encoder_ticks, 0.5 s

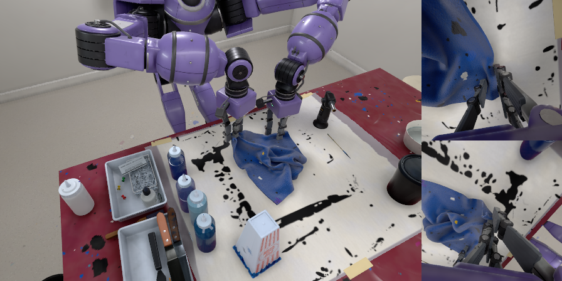R joints 135 60 -94 108 -76 77 144, 554 -37 103, 0 0 -100, -95 -32 0, 0. L joints 138 71 -116 115 99 -61 150, 545 146 23, 1 0 -100, -100 10 -1, 23. Torso joints 331. Camera 1089 -334 708, -64 26 -72, 40 92 -3
3581,2734,974,3275,1187,2927,3692,0,3622,2860,732,3358,3174,1351,3757,23,331

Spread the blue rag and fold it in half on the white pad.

3581,2734,974,3274,1187,2927,3692,0,3615,2858,731,3354,3177,1351,3753,6,331
